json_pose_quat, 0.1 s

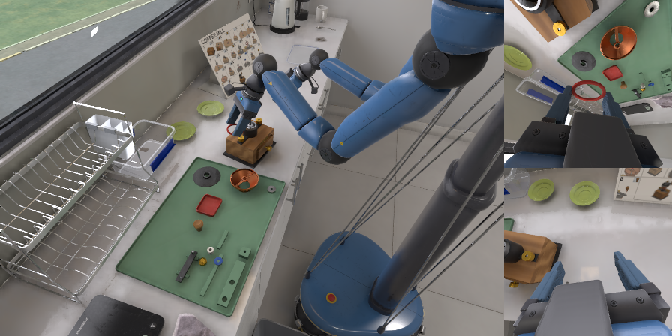R 621 -206 1002, 61 23 -75, 36 -93 0, 94. L 584 173 1083, 28 37 -89, -79 61 0, 58. Base. Camera 91 845 1737, 37 -59 -71, -84 -54 1
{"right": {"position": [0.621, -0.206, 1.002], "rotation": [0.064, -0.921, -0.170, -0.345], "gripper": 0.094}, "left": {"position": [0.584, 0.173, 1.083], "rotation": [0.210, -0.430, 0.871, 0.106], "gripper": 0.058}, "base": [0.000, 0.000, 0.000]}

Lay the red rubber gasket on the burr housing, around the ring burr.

{"left": {"position": [0.600, 0.129, 1.089], "rotation": [0.212, -0.411, 0.881, 0.102], "gripper": 0.048}}
